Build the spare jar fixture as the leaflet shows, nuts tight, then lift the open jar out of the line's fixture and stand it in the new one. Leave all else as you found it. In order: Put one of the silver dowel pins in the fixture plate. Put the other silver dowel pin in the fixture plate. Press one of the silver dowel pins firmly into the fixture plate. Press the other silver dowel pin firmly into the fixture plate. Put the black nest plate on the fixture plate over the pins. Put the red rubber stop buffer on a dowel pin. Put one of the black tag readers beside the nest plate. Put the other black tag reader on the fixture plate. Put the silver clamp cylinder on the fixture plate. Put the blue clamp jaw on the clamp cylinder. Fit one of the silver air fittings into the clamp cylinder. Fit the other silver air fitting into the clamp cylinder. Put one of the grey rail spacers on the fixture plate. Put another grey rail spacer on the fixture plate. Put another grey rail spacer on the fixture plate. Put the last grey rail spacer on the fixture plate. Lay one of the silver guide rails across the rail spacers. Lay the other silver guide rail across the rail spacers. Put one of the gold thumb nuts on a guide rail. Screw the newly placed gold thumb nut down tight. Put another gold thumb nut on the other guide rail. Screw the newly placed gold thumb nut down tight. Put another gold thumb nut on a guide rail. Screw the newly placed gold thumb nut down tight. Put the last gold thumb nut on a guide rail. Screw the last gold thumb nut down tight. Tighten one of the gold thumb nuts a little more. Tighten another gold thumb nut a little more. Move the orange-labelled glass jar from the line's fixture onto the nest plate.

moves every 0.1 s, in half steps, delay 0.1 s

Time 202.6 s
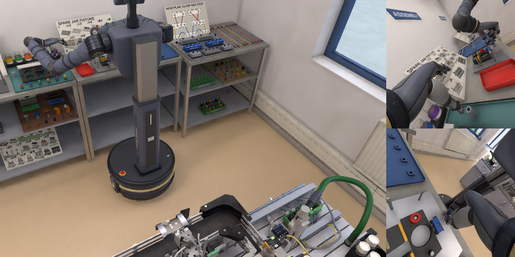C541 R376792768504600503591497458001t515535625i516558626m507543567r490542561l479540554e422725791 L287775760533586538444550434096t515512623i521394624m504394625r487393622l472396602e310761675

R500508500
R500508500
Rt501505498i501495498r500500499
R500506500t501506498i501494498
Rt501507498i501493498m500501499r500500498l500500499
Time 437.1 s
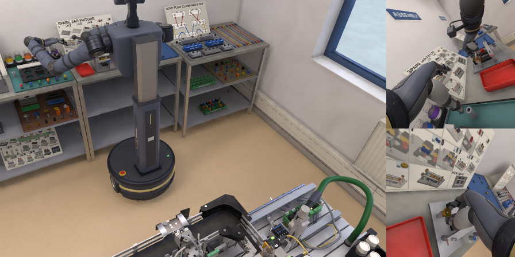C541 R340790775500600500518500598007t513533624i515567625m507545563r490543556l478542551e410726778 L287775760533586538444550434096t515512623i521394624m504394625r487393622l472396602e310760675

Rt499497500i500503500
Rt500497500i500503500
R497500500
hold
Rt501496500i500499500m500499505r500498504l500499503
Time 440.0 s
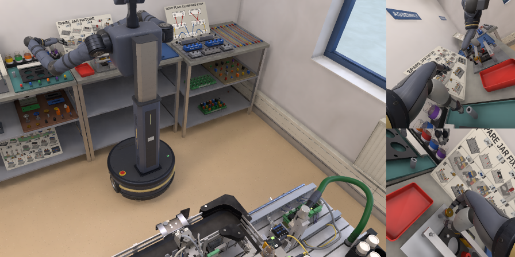C541 R340790775500600500423500564016t515526624i514570626m507543572r490540564l479540558e428718796 L287775760533586538444550434096t515512623i521394624m504394625r487393622l472396602e310760675

R500498497500500500500i501493499
Ri502492498
hold
hold
hold
Ri500494499m499501502r500500502l500499502
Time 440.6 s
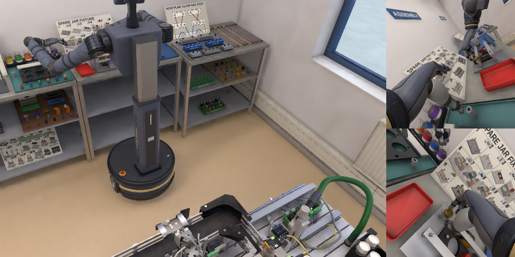C541 R340790775500600500423500563015t515526624i515569625m506543572r490540565l479540558e428718796 L287775760533586538444550434096t515512623i521394624m504394625r487393622l472396602e310760675

Rt500504501i500498500
Ri500499500
R501500498t500504500i500499500m500500501
R500500500t500506500
Rt500506499
Rt500505500
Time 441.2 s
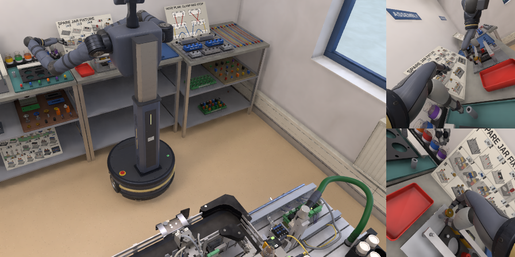C541 R340790775500600500423500564010t515532625i515571626m506544574r490540566l478539560e428718796 L287775760533586538444550434096t515512623i521394624m504394625r487393622l472396602e310760675

Rt500501500
Rt501505498i501492498m500500499r500500499l501500499
Rt501509497i501487497m500500497r500500497l501501498
Rt502513495i502484496l501500497
Rt501512496m500500497r500500497
Ri502486497m500500497r500500497l500500497
Rm500500497r500500497
Rm500500497r500500497l500501498
Rm500500497r500500497l500501498
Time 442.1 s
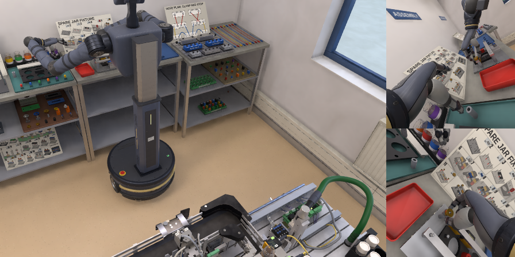C541 R340790775500600500423500564007t515534624i515569626m506544569r490540561l479539555e428718796 L287775760533586538444550434096t515512623i521394624m504394625r487393622l472396602e310760675

hold
Rm500500497r500501497l500501498
hold
hold
Rm500501498r499501499l500501499
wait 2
Rr500501499l500500499
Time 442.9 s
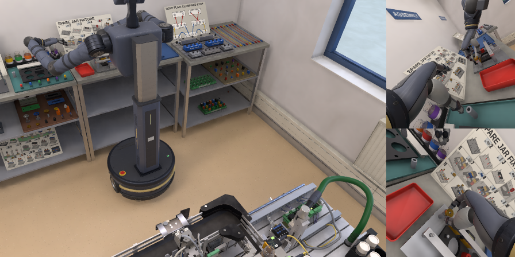C541 R340790775500600500423500564008t515534624i515569626m506545563r490542556l478542551e428718796 L287775760533586538444550434096t515512623i521394624m504394625r487393622l472396602e310760675

hold
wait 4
R500500500500506500500
R500500500500528500500
R503500500500550500500
R503500500500560500500
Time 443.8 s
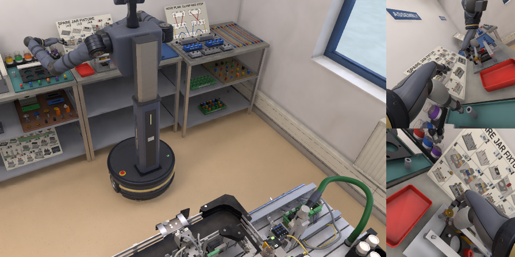C541 R339790775500600500437500578008t513534624i516569626m506545563r490543556l478542551e424719793 L287775760533586538444550434096t515512623i521394624m504394625r487393622l472396602e310760675

R502500501501562498500
R503500503501562498500t505512496
R503500500500562500500
R501500498500562500500
R500500500500560500500
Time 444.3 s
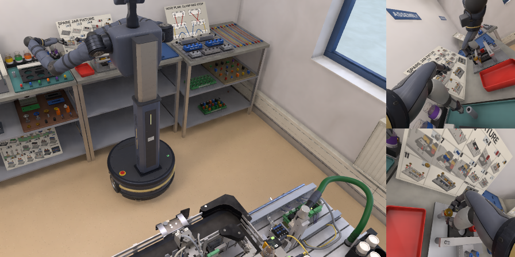C541 R339790775500600500492500600007t512534624i516568626m506545563r490543556l478542551e413723783 L287775760533586538444550434096t515512623i521394624m504394625r487393622l472396602e310760675

R497500500500554500500
R497500500500532500500
Rt509512497i501489497
hold
R497498500500500500500
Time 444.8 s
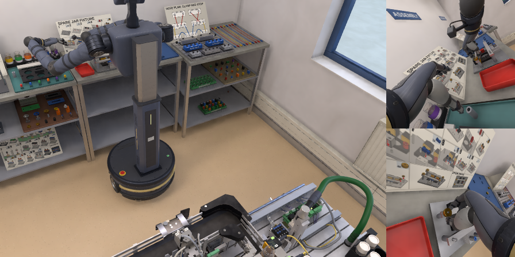C541 R340790776500600500517500598006t512534623i515567625m506545563r490543556l478542551e409725778 L287775760533586538444550434096t515512623i521394624m504394625r487393622l472396602e310760675

hold
R497502500t506508498i501493498
Rt501502500i500498500
R497500500t499499500i500501500
Rt499497500i500502500
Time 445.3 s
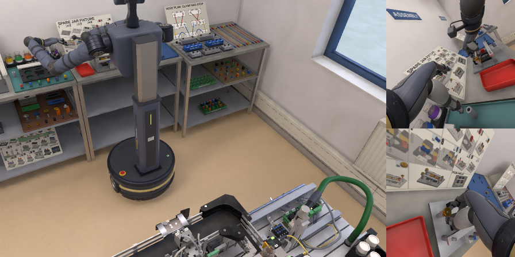C541 R340790775500600500518500598007t512534624i515567625m506545563r490543556l478542551e409725778 L287775760533586538444550434096t515512623i521394624m504394625r487393622l472396602e310760675

Rt500497500i500503500
hold
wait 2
Rt502495500i500499500m500499505r500498503l500499501
Ri500498500m500498507r500498506l501498505
Rt503495500m500498507r500498506l500499504
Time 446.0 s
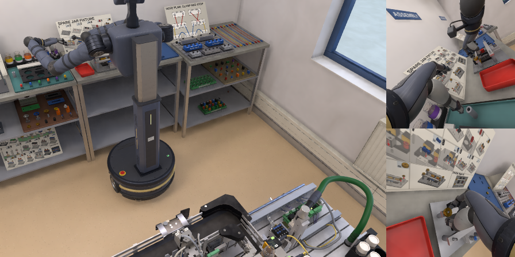C541 R340790775500600500517500598013t512529624i515570625m506544565r490541557l478541551e409725778 L287775760533586538444550434096t515512623i521394624m504394625r487393622l472396602e310760675

Rm500500505r500500503l501499503
Rm500500502r500500502l500500502
Rm500501502r500500502
Ri500498500l500500502
hold
Rr500500501
Rl501500501
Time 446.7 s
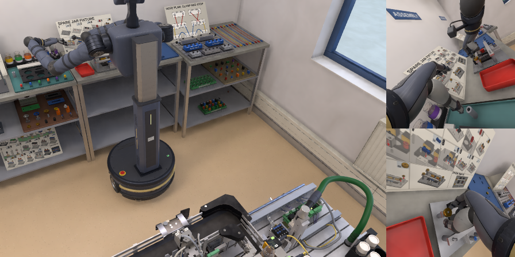C541 R340790776500600500517500598015t515526624i515569626m506543572r490540564l479540558e409725778 L287775760533586538444550434096t515512623i521394624m504394625r487393622l472396602e310760675

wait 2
R500500500500494500500
R500500500500472500500
R501500498500450500500i500498499
R501500498500442500500
R501500498500440500500
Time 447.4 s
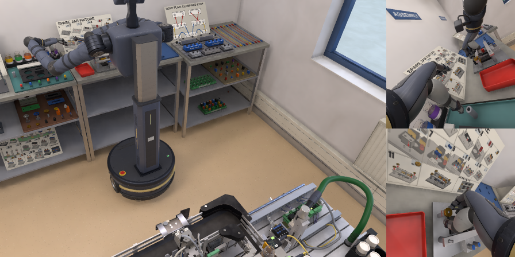C541 R340790775500600500486500599016t515526624i515569625m506543572r490540564l479540558e414722784 L287775760533586538444550434096t515512623i521394624m504394625r487393622l472396602e310760675

R500498497500438500500i500497499
R501500496498440499500
R499498494497440500500i500496499
R501500496499440502500i501495499
R501500496499446502500i501494499
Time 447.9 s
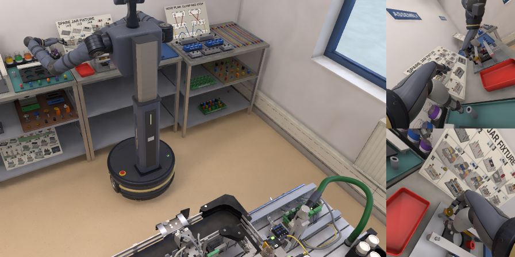C541 R340790775501600500434500575017t515526624i514571625m506543572r490540564l479540558e425718794 L287775760533586538444550434096t515512623i521394624m504394625r487393622l472396602e310760675

R501498496500468500500i501493499
R501500498i501492499
R501500498i501491499
R501500496497500500500
R502500494i502491499
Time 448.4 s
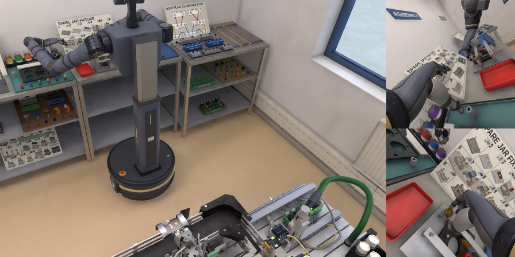C541 R340790775500600500423500564016t515525624i514570626m506543572r490540564l479540558e428717796 L287775760533586538444550434096t515512623i521394624m504394625r487393622l472396602e310760675

hold
R502500494500502500500i502490499
hold
Ri501489498
hold
R504502495t500503501i501492499m500500502r500500502l500499502
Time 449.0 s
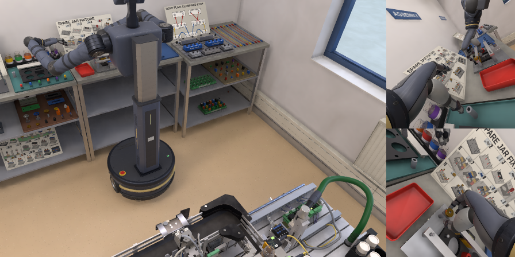C541 R340790775500600500423500564016t515525624i515570626m506543572r490540564l479540558e428717795 L287775760533586538444550434096t515512623i521394624m504394625r487393622l472396602e310760675

R503502497i500495499
Rt500503500i500496499
R501502498t500505500
Rt500505500
Ri501496499
Rt500504500
